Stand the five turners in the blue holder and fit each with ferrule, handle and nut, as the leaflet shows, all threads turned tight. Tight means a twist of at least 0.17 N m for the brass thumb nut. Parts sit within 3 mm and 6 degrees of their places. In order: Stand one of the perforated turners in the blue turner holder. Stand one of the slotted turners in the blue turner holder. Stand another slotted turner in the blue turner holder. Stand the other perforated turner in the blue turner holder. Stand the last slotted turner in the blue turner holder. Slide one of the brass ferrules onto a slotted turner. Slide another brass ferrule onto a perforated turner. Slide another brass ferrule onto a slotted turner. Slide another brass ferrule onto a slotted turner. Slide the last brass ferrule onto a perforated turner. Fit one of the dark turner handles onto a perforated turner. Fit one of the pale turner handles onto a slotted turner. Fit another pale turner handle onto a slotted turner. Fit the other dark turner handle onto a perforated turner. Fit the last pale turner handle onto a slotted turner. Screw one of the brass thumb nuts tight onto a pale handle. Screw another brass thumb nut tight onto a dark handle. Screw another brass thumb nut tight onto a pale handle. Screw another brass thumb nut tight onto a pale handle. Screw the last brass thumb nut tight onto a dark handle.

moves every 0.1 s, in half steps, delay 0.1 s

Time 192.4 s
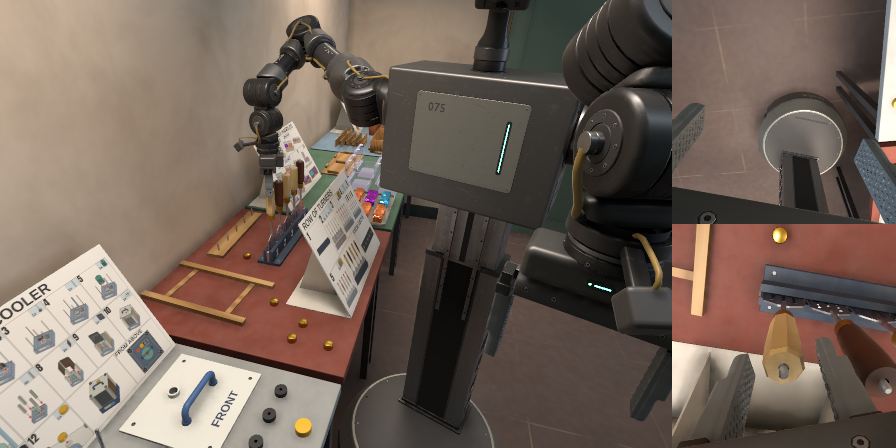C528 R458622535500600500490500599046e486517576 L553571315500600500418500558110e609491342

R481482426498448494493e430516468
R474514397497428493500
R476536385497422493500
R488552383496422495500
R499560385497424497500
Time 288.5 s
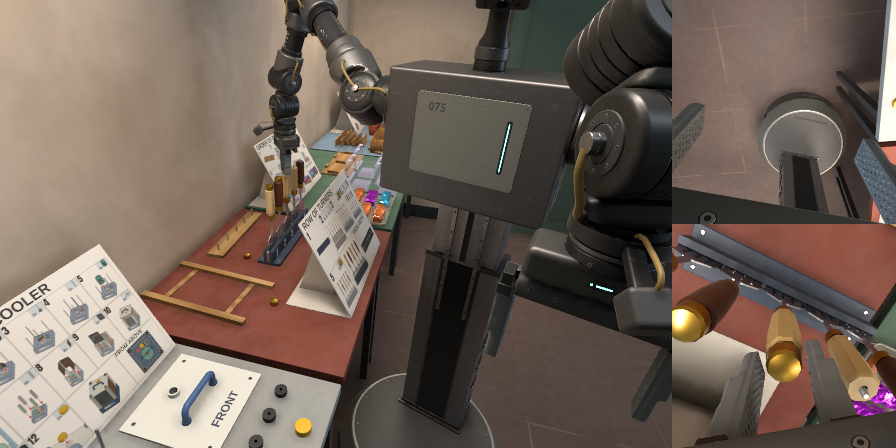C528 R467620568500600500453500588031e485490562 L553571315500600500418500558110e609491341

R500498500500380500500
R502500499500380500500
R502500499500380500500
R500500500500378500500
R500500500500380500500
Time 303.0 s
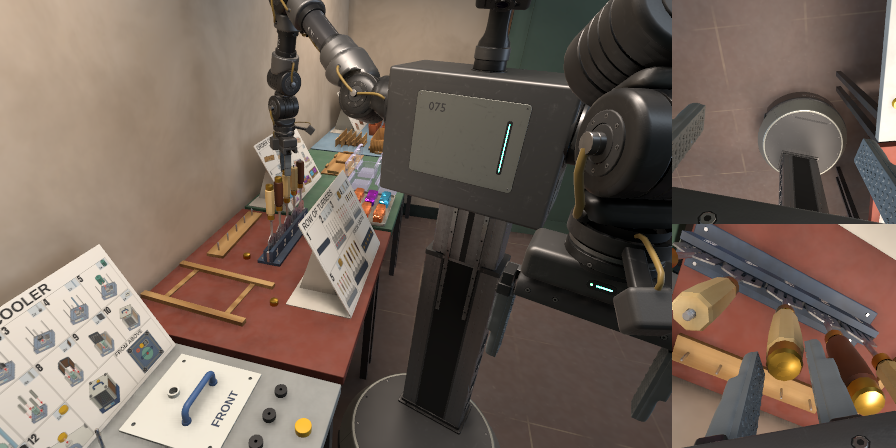C528 R467620568501600500549500413031e475489555 L553571315500600500418500558110e609491341

R500500500500378500500
R501498502500380500500
R500500500500378500500
R500500500500386500469
R502500499500426500500
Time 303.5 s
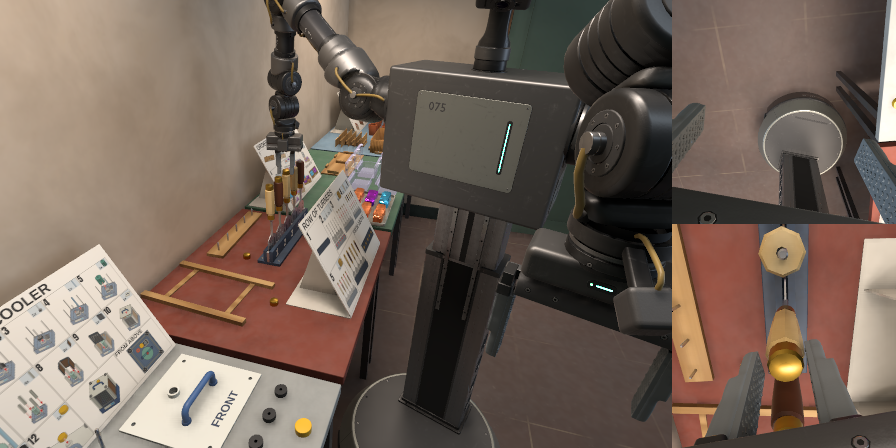C528 R467621568500600500600500500031e472489552 L553571315500600500418500558110e609491341

hold
hold
R500500500499508498500
R500500500499546498500
R500500500500588500500
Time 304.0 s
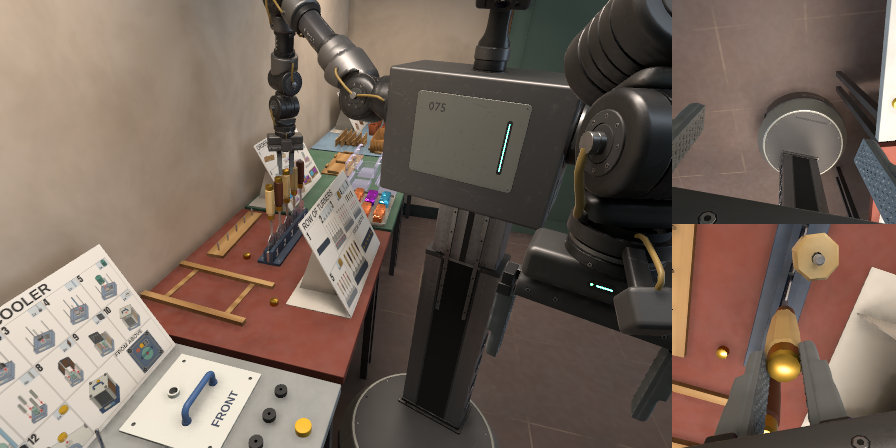C528 R467620568500600500598500519023e472489552 L553571315500600500418500558110e609491341

R502500499500614500500
R502500499500618500500
R500500500500620500500e518500513
R500500500500618500500
R500500500500618500500
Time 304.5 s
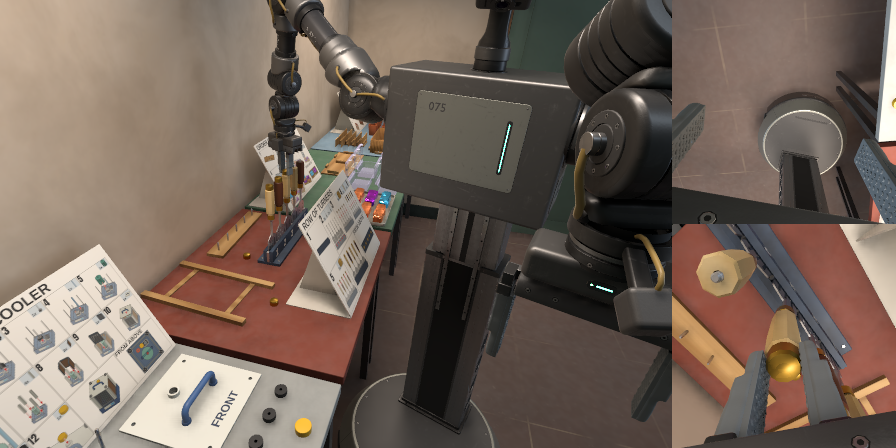C528 R467621568501600500569500428023e474489554 L553571315500600500418500558110e609491341

R500500500500618500500
R500500500498618501500
R500500500498620501500
R500500500500618500500
R499500498500620500500
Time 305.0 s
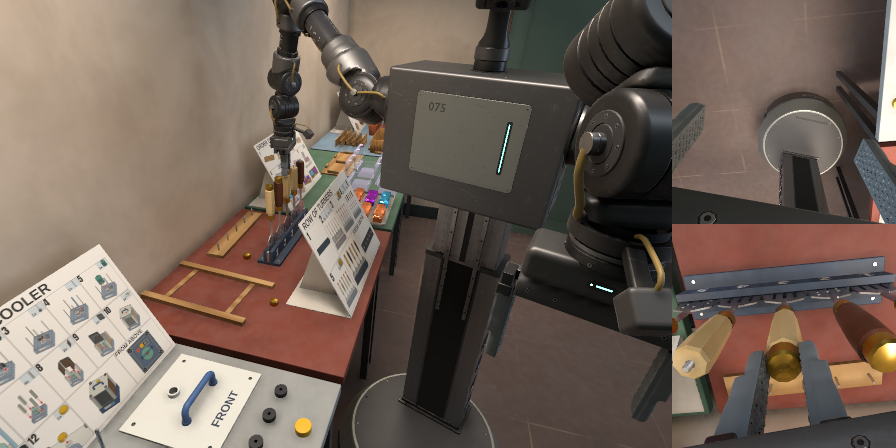C528 R468621568501600500474500404023e478489556 L553571315500600500418500558110e609491342

R500500500501620502500
R500500500501618502500
R500500500500620500500
R500500500498618501500
R500500500498618501500
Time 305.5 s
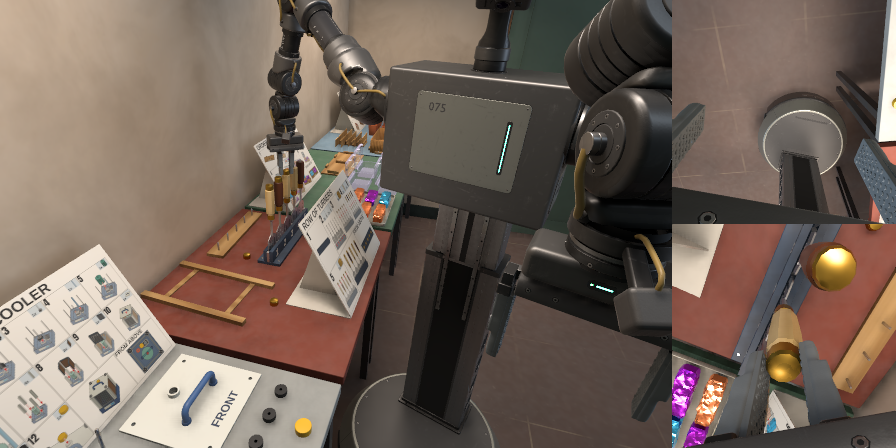C528 R468621568500600500403500474023e481490559 L553571315500600500418500558110e609491342

R500500500501620502500
R498500501501620502500
R498500501500620500500
R500500500500620500500
R498500501500622500500
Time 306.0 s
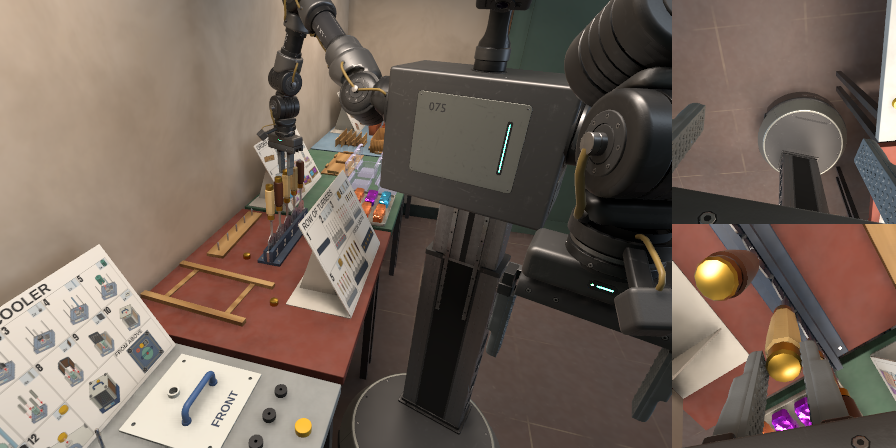C528 R467621568500600500428500569024e484490561 L553571315500600500418500558110e609491342

R500500500500622500500
R500500500500614500500
R501502502501574502500
R501502502501530502500
hold
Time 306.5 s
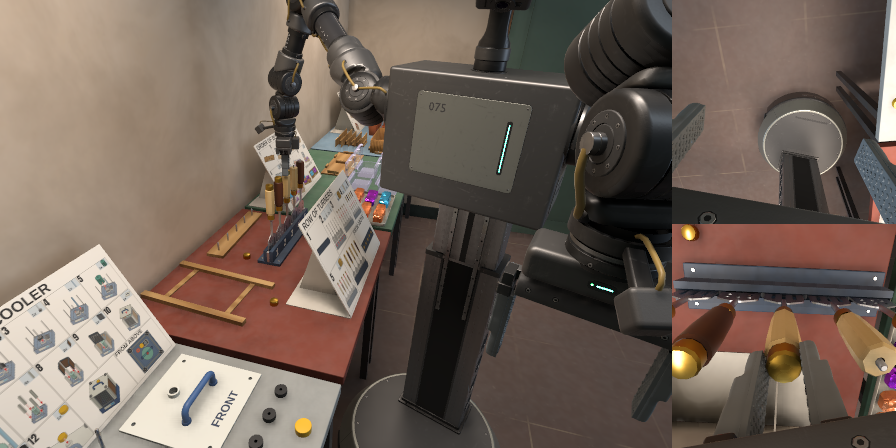C528 R467621568499600500504500600024e487491563 L553571315500600500418500558110e609491342

hold
hold
R500500500499540498500
R500500500500572500500
R500500500500562500500
hold
